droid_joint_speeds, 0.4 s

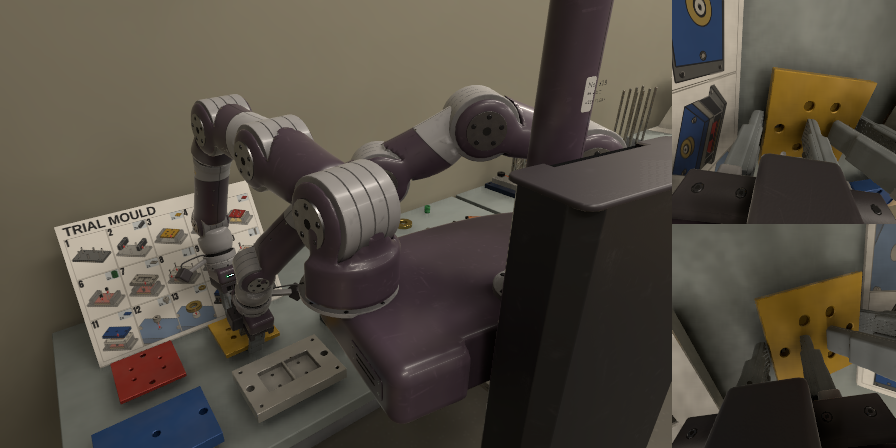R joints -64 69 36 29 -31 36 -12, 368 282 32, 36 6 -93, 92 15 37, 36. L joints 14 76 -3 81 -2 42 -93, 454 295 33, -27 -5 -96, -95 -15 28, 45. Torso joints 862. Base. Camera -378 387 644, 83 -34 -44, -40 -91 -5

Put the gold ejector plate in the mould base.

[0.00, 0.01, 0.00, -0.02, -0.03, 0.00, 0.05, 0.62, 0.00, 0.01, 0.01, 0.00, -0.01, 0.01, 0.01, 0.52, 0.000, 0.000, 0.000, 0.000]
